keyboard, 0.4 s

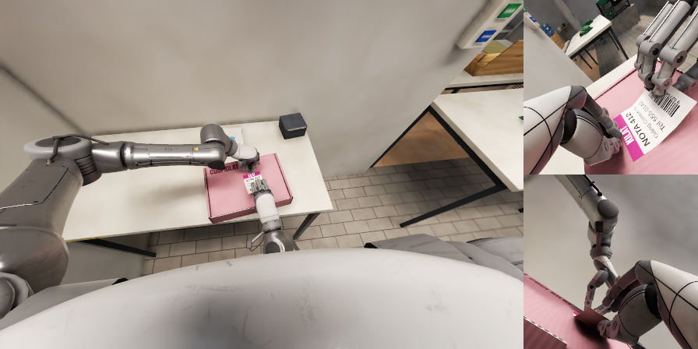R -21 608 299, -20 54 81, -13 -84 53, 21, tips 15 32 135, 25 69 136, 7 70 136, -11 70 131. L -49 633 405, 1 100 0, -97 1 -25, 0, tips 17 -43 133, 25 -54 135, 6 -53 134, -11 -56 131. Base. Camera 723, 0 86 52, 100 0 0

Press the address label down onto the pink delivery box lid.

L> d4 r7 s12 thumb -1 -1 1
